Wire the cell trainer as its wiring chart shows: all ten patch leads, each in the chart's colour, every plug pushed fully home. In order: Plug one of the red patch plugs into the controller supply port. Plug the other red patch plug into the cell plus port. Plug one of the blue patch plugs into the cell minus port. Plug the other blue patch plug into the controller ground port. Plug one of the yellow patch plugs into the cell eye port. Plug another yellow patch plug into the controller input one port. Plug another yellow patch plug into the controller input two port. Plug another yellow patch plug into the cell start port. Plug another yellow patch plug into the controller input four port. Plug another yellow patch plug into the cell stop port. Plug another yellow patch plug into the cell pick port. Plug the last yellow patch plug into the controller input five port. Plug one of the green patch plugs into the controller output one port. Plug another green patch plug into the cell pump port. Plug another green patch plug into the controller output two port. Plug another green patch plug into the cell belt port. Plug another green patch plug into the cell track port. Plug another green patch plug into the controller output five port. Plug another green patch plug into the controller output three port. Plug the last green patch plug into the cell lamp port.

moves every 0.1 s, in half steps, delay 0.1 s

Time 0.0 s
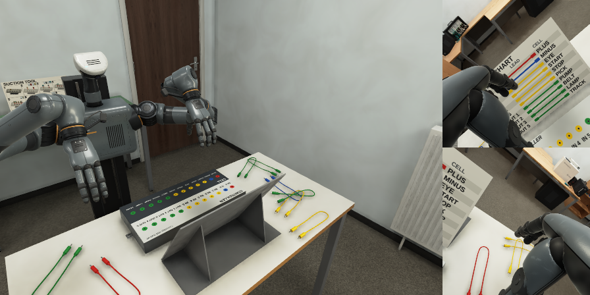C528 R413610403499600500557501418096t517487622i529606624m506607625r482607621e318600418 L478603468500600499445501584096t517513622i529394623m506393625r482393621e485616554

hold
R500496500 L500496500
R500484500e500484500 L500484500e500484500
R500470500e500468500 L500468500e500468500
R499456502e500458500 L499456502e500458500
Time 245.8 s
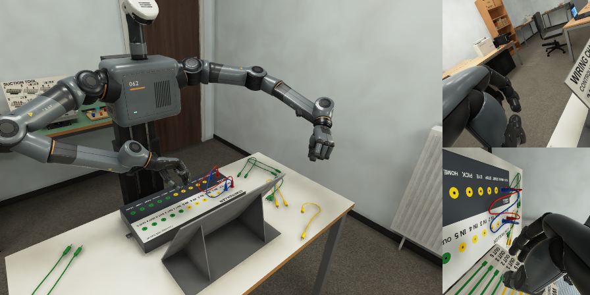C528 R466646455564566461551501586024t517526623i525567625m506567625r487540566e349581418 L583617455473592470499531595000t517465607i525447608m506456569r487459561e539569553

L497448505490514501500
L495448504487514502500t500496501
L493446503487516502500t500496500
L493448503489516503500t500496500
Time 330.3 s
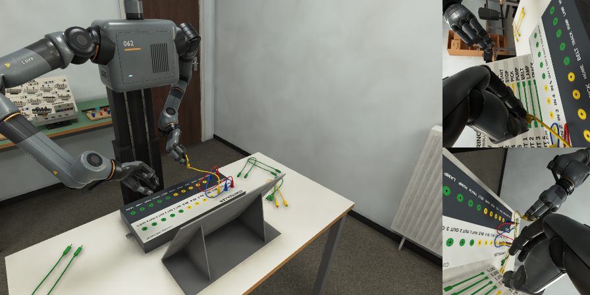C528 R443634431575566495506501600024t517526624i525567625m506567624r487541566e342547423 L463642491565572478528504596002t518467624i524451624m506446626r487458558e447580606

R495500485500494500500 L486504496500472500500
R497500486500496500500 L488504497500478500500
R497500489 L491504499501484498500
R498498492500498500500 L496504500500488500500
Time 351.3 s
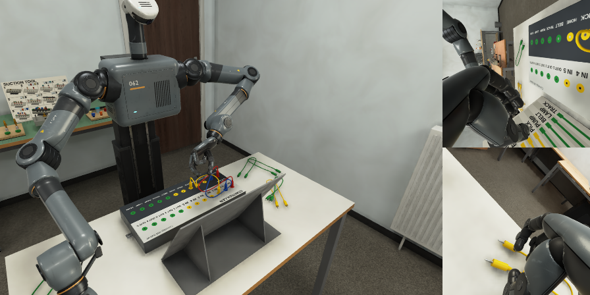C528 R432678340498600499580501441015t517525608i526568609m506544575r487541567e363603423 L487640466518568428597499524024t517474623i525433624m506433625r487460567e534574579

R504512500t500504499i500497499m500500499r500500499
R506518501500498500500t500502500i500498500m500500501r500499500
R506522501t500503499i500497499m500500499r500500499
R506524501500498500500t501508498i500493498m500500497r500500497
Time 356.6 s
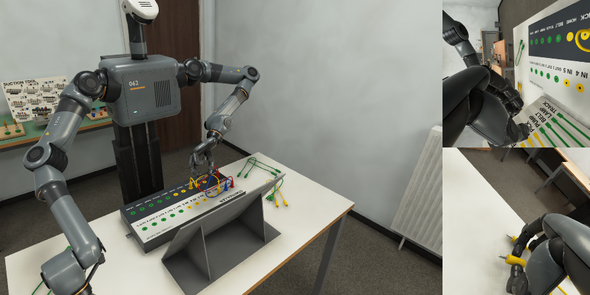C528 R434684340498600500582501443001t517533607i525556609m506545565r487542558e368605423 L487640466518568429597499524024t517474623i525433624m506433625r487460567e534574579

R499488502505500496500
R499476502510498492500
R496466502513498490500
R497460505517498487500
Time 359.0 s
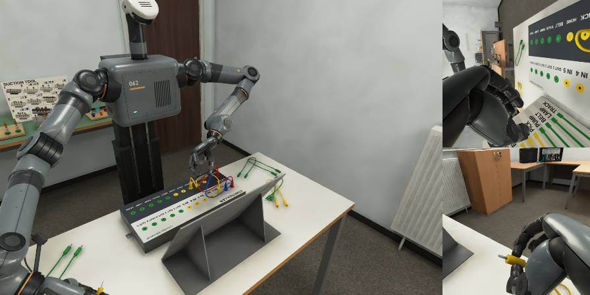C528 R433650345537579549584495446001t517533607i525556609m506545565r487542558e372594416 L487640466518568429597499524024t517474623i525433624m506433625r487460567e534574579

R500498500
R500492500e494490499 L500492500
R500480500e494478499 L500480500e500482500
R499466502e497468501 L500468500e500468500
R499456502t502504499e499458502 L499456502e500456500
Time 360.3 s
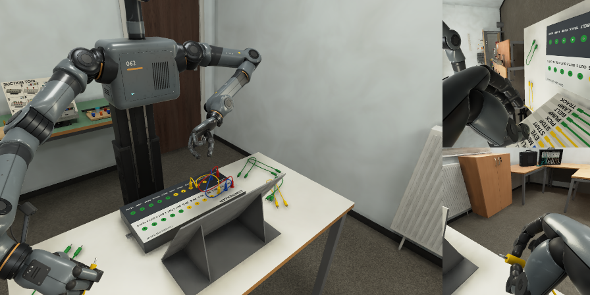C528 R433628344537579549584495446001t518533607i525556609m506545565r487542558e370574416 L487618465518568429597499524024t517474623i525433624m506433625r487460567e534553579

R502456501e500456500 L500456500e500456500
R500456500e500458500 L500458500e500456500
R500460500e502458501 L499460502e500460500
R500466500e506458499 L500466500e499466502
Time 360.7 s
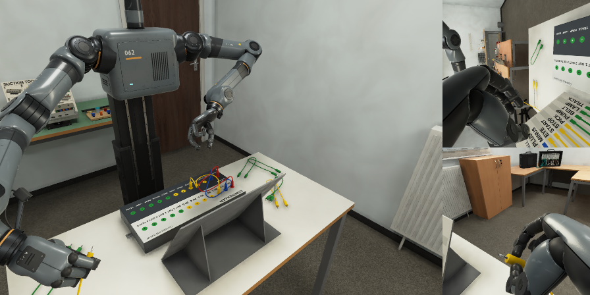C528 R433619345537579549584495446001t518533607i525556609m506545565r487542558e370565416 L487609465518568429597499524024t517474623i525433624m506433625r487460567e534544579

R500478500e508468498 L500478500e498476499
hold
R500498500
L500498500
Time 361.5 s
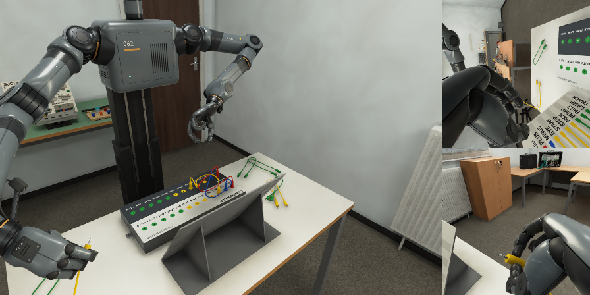C528 R433614345537579549584495446001t518533607i525556609m506545565r487542558e371559416 L487604465518568429597499524024t517474623i525433624m506433625r487460567e534539579

R500470512506498490500
R498456515509498485500
R499448516514498481500
R498444515514498481500
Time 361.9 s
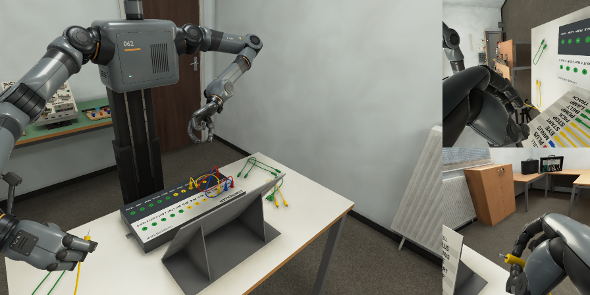C528 R433609347541574552584491446001t518533607i525556609m506545565r487542558e367559417 L487604465518568429597499524024t517474623i525433624m506433625r487460567e534539579

R499442513513498482500
R499442513512498484500
R499444513513496487500
R500442512512496488500
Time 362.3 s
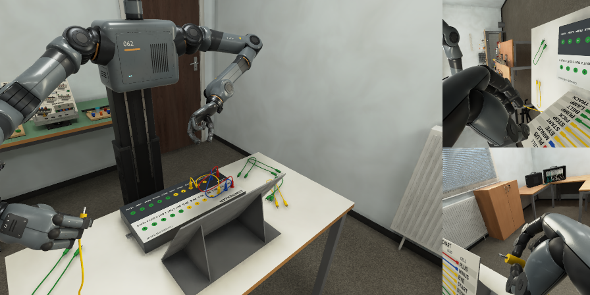C528 R433596350550563560583486446001t518533607i525556609m506545565r487542558e364559418 L487604465518568429597499523024t517474623i525433624m506433625r487460567e534539579

R501442510512498488500
R501444510511498490500
R500442512511496490500e486486501
R501442517510496492500
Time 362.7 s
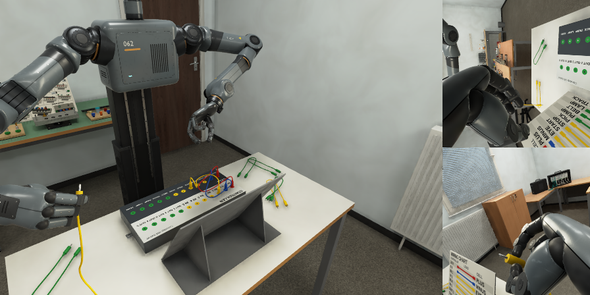C528 R433584352553553566583484446001t518533607i525556609m506545565r487542558e361557418 L487604465518568429597499523024t517474623i525433624m506433625r487460567e534539579

R504444521507494493500
R506446525505492496500
R508446529501492498500
R506448532500492500500
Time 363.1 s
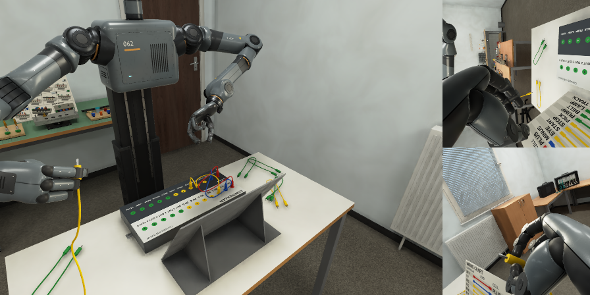C528 R434571357553547571584482449001t518533607i525556609m506545565r487542558e357555418 L486604465518568429597499523024t517474623i525433624m506433625r487460567e534539579

R507450535500492500500
R507452535500492500500
R509454539500492500500
R511454540500492500500e480484506
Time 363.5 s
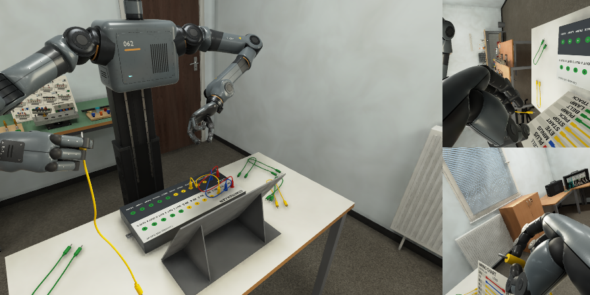C528 R435562363549548573587482453001t518533607i525556609m506545565r487542558e352553419 L487604466518568429597499524024t517474623i525433624m506433625r487460567e534539579

R514456539500494500500
R517458541501492498500
R518460544501492498500
R519462545500492500500
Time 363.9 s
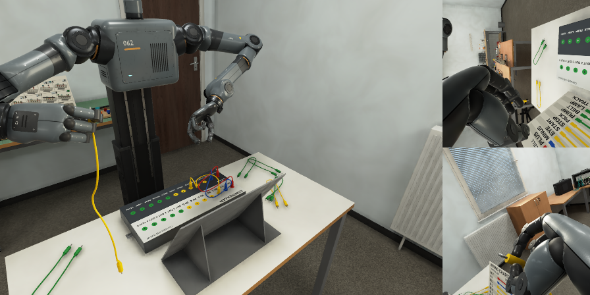C528 R437552372545548576589482458001t518533607i525556609m506545565r487542558e348550421 L487604466518568429597499524024t517474623i525433624m506433625r487460567e534538579

R519462545500492500500
R521462546500492500500
R523466547500492500500e494488499
R527470547500492500500
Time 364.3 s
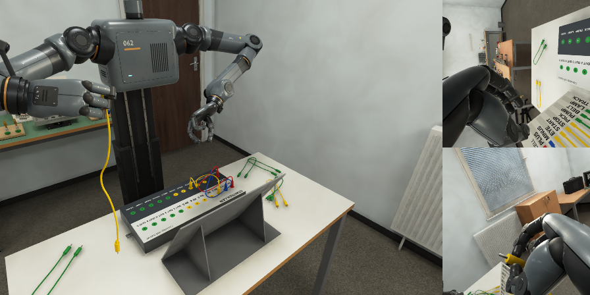C528 R442543383539548579592482465001t518533607i525556609m506545565r487542558e347549421 L487604465518568429597499524024t517474623i525433624m506433625r487460567e534538579

R530474547500492500500
R533476546501492498500
R533478546501492498500
R534480544500492500500
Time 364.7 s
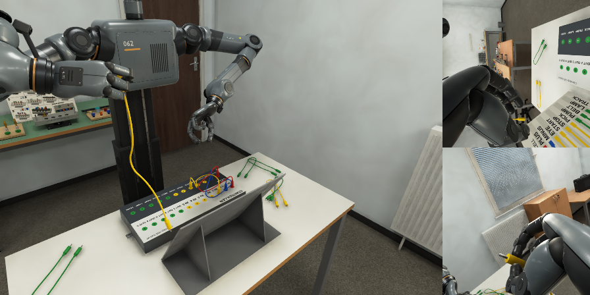C528 R449537393534548581594482470001t518533607i525556609m506545565r487542558e347547420 L487604466518568429597499524024t517474623i525433624m506433625r487460567e534539579

R536480545500492500500
R538484545500494500500e515494491
R539486543500494500500
R539484543500494500500
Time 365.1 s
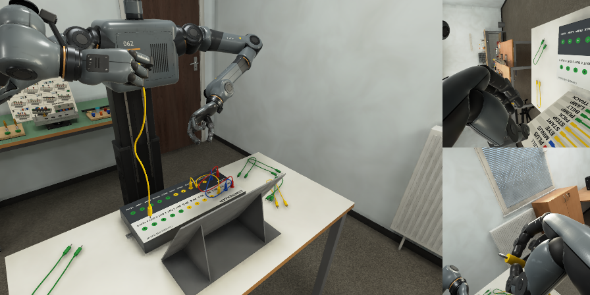C528 R456533403530548583595482476001t518533607i525556609m506545565r487542558e350547418 L487604465518568429597499524024t517474623i525433624m506433625r487460567e534539579

R539486543500494500500
R540486541500494500500
R540488541501494498500
R541490540501494498500
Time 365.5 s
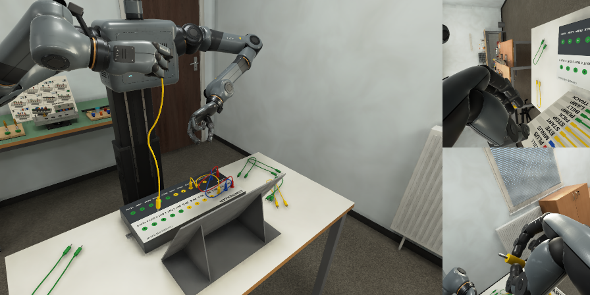C528 R465530413525548584597483481001t518533607i525556609m506545565r487542558e356547416 L487604466518568429597499524024t517474623i525433624m506433625r487460567e534539579

R541492540500494500500e531494488
R543492541500494500500
R543494541500494500500
R546494540500494500500
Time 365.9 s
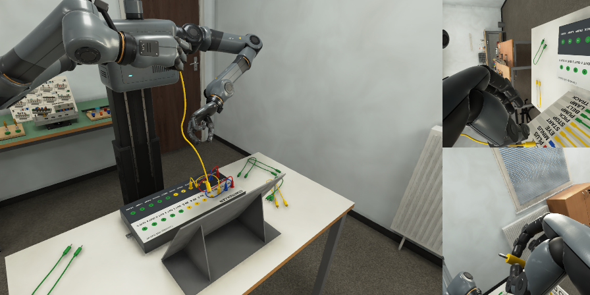C528 R474528421521547586597483486001t518533607i525556609m506545565r487542558e363546413 L487604465518568429597499524024t517474623i525433624m506433625r487460567e534539579

R547494538500496500500t501505498i500497499
R540496534500496500500
R533498530500496500500
R525500520
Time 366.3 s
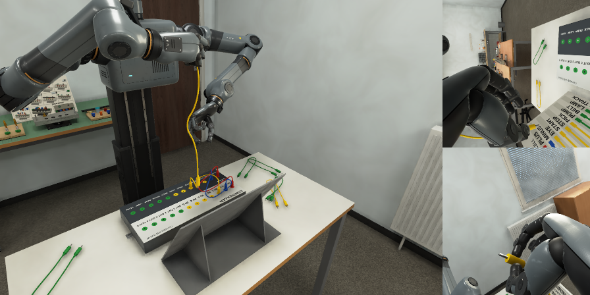C528 R484527430517547587598483490001t518533607i525556609m506545565r487542558e372547412 L487604466518568429597499524024t517474623i525433624m506433625r487460567e534539579

R517502515
R506500509
hold
R500500500
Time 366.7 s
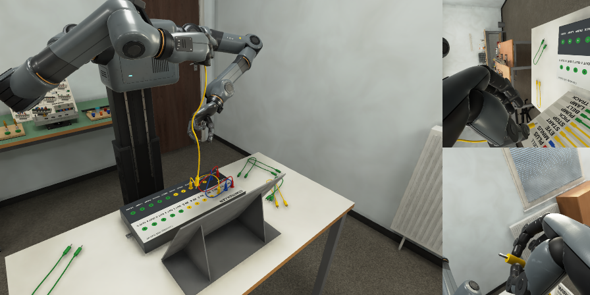C528 R488527433516547587598483491001t518533607i525556609m506545565r487542558e375547411 L487604466518568429597499524024t517474623i525433624m506433625r487460567e534539579

R500500500
R500500500500498500500
hold
hold
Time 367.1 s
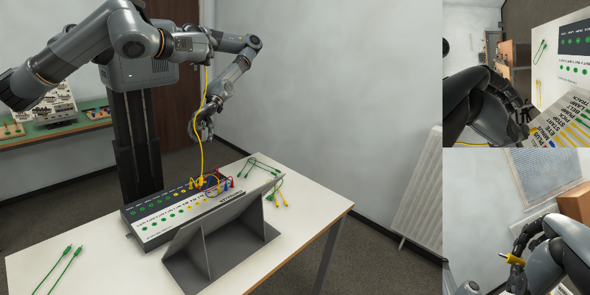C528 R488527433516547587598483492001t518533607i525556609m506545565r487542558e376547411 L487604466518568429597499524024t517474623i525433624m506433625r487460567e534539579

hold
hold
hold
hold
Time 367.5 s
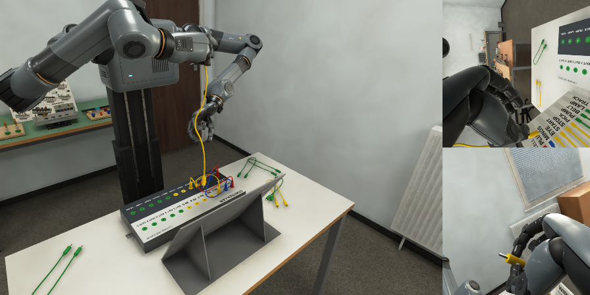C528 R488527433515547587598483492001t518533607i525556609m506545565r487542558e376547411 L487604466518568429597499524024t517474623i525433624m506433625r487460567e534539579

hold
hold
hold
hold
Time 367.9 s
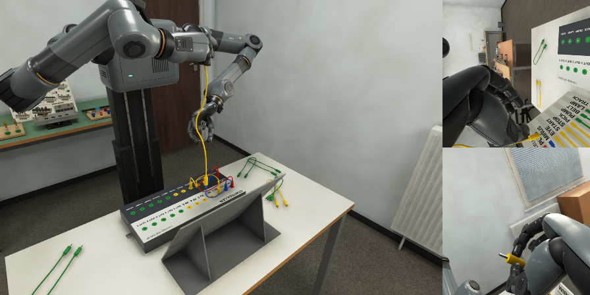C528 R488527433515547587598483492001t518533607i525556609m506545565r487542558e376547411 L487604466518568429597499524024t517474623i525433624m506433625r487460567e534539579

hold
hold
hold
hold
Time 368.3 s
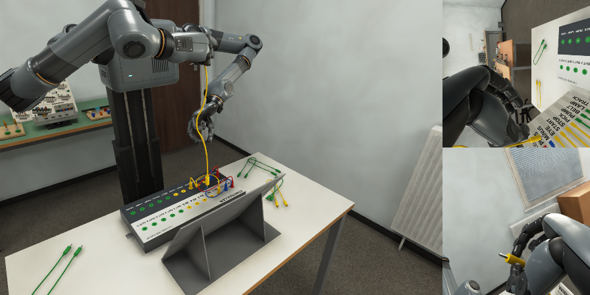C528 R488527433515547587598483492001t518533607i525556609m506545565r487542558e376547411 L487604466518568429597499524024t517474623i525433624m506433625r487460567e534539579

hold
hold
hold
hold
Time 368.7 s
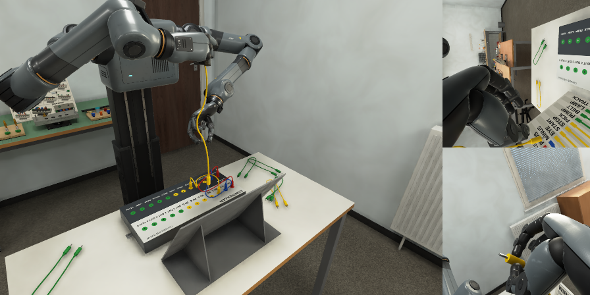C528 R488527433515547587598483492001t518533607i525556609m506545565r487542558e376547411 L487604466518568429597499524024t517474623i525433624m506433625r487460567e534539579

hold
hold
hold
hold
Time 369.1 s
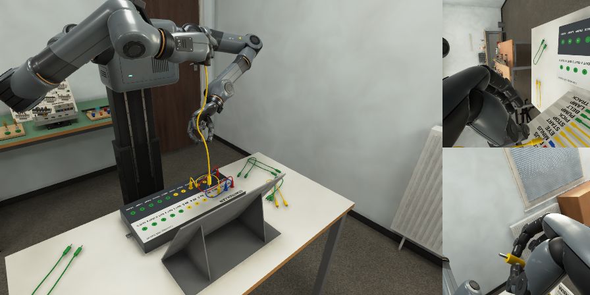C528 R488527433515547587598483492001t518533607i525556609m506545565r487542558e376547411 L487604466518568429597499524024t517474623i525433624m506433625r487460567e534539579

hold
hold
hold
hold
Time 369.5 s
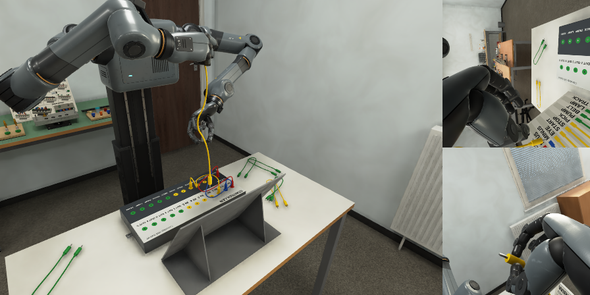C528 R488527433515547587598483492001t518533607i525556609m506545565r487542558e376547411 L487604466518568429597499524024t517474623i525433624m506433625r487460567e534539579

hold
hold
hold
hold
hold
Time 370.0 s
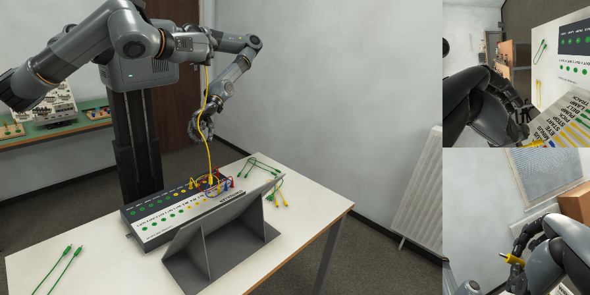C528 R488527433515547587598483492001t518533607i525556609m506545565r487542558e376547411 L487604466518568429597499524024t517474623i525433624m506433625r487460567e534539579

hold
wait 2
L501510491t500503500i500497500m500496500
L504522479t500506500i501494500m500494500
L507532469
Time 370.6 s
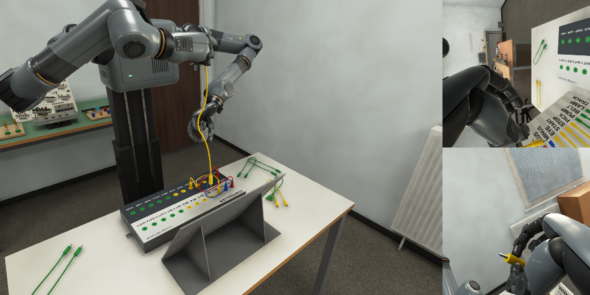C528 R488527433515547587598483492001t518533607i525556609m506545565r487542558e376547411 L487605465518568429597499524025t517474623i525432624m506432625r487460567e534539578

L509536463502502501500
L509536459
L508534456
L511532455501500498500
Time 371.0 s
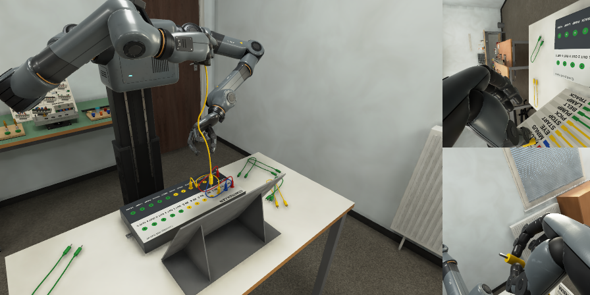C528 R488527433515547587598483492001t518533607i525556609m506545565r487542558e376547411 L488613457517568429597499523036t517479623i526427624m506427625r487460567e535545569

L512530453
L513524452
L514518450
L515510446
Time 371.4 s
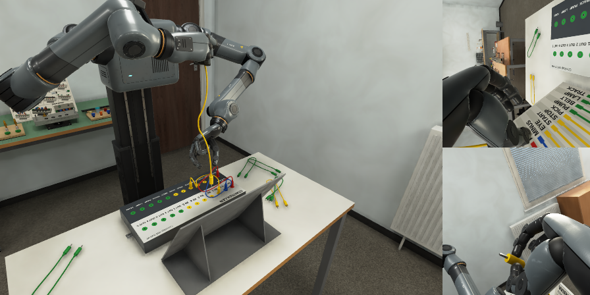C528 R488527433515547587598483492001t518533607i525556609m506545565r487542558e376547411 L491619447517568429597499523036t517480623i526427624m506427625r487460567e536549559

L513508445503500499500
L512504451
L508500460500500500500
L504500470
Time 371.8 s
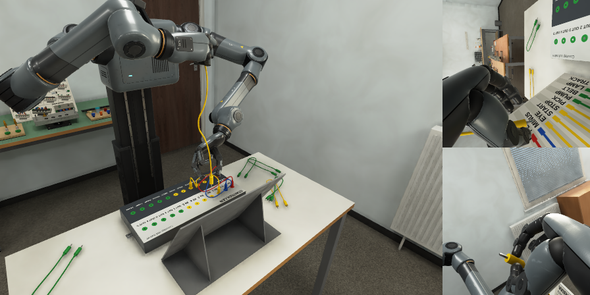C528 R488527433515547587598483492001t518533607i525556609m506545565r487542558e376547411 L494621435517569430597498523036t517480623i526427624m506427625r487460567e536548546

L503500480
L502498492
Rt501503499i500496498 L501498498
hold
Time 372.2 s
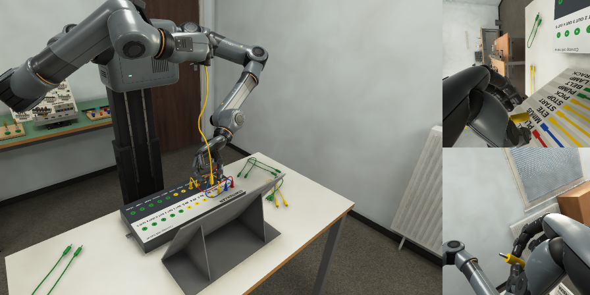C528 R488527433515547587598483492001t518533607i525556609m506545565r487542558e376547411 L495621430517569430597498522036t517480623i526427624m506427625r487460567e536547541

hold
hold
hold
hold
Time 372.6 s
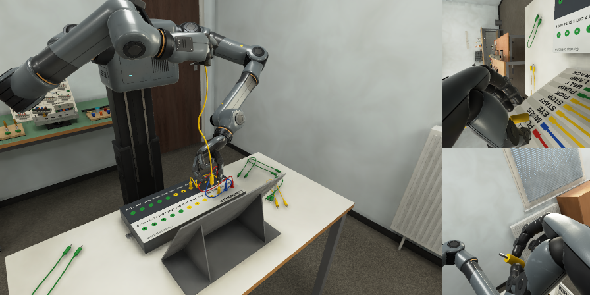C528 R488527433515547587598483492001t518533607i525556609m506545565r487542558e376547411 L495621430517569430597498523036t517480623i526427624m506427625r487460567e536546541

hold
hold
hold
hold
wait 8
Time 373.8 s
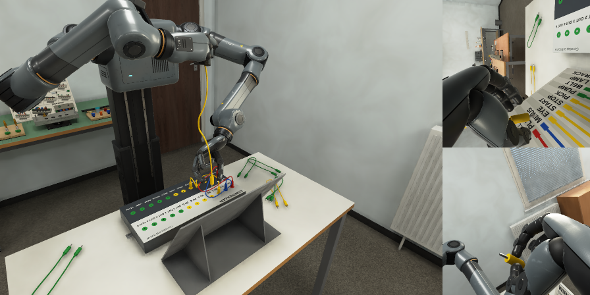C528 R488527433515547587598483492001t518533607i525556609m506545565r487542558e376547411 L495621430517569430597498523036t517480623i526427624m506427625r487460567e536546541

hold
L502498501
L503496502t500497500i500502500m500503500
L503498502t500495500i500504500m500505500
Lt500495500m500505500
